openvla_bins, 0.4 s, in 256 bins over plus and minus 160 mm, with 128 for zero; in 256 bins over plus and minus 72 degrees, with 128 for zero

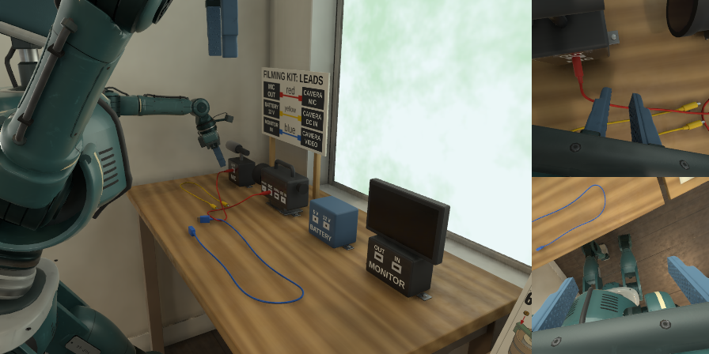R -66 -193 609, 0 95 31, 28 29 -91, 110. L -156 -54 1447, 34 88 34, 13 31 -94, 23. Base. Camera 501, 0 -95 -31

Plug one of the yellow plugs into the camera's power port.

128 128 128 128 128 128 255 133 144 99 128 156 137 54 128 128 128
